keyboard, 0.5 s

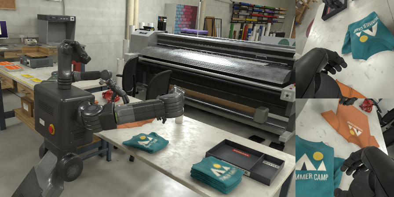R 115 596 1431, 0 100 0, -50 0 87, 36, tips 15 21 124, 21 72 125, 4 72 125, -13 72 121, -28 75 109. L -154 596 1626, 0 100 0, -95 -1 30, 65, tips 15 -7 125, 21 -87 126, 4 -87 125, -12 -87 122, -27 -88 109. Base. Camera 778, 2 31 95, 100 -6 0

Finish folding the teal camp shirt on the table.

R> w2 L> f1 w2 B -5 -10 1.7
